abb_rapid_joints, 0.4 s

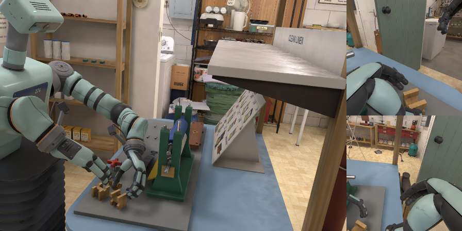R joints 77 111 -62 134 78 -48 116, 498 -295 153, 26 51 -82, 89 -45 0, 48, tips 13 9 105, 18 69 105, 3 70 105. L joints 78 16 -52 80 79 -57 68, 528 -196 56, -34 -60 -72, -87 50 0, 48, tips 13 -9 104, 18 -70 105, 4 -70 105. Torso joints 155. Base. Camera 745 -881 504, -13 94 -30, 98 16 8
T_ROB_R: MoveAbsJ [76.7,111.5,-61.6,134.5,78.3,-48.4,116.3], vmax, fine, tool0;
T_ROB_R: g_MoveTo 48.4;
T_ROB_R: Set_thumb [12.6,8.7,104.6];
T_ROB_R: Set_index [18.2,69.5,105.5];
T_ROB_R: Set_middle [3.0,69.9,105.2];
T_ROB_L: MoveAbsJ [78.0,16.0,-51.9,79.8,78.9,-56.5,68.3], vmax, fine, tool0;
T_ROB_L: g_MoveTo 47.7;
T_ROB_L: Set_thumb [13.0,-9.4,104.4];
T_ROB_L: Set_index [18.1,-69.8,105.3];
T_ROB_L: Set_middle [3.5,-69.5,105.4];
Set_torso [155.0];
Set_base [0.0,0.0,0.0];

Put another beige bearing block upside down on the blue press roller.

T_ROB_R: g_MoveTo 48.5;
T_ROB_R: Set_thumb [12.7,8.7,104.6];
T_ROB_R: Set_index [18.2,69.6,105.5];
T_ROB_R: Set_middle [3.1,70.2,105.3];
T_ROB_L: MoveAbsJ [76.8,15.0,-52.6,79.1,77.1,-55.1,67.7], vmax, fine, tool0;
T_ROB_L: g_MoveTo 47.3;
T_ROB_L: Set_thumb [12.9,-9.9,104.4];
T_ROB_L: Set_index [17.6,-69.5,105.3];
T_ROB_L: Set_middle [3.5,-69.7,105.4];
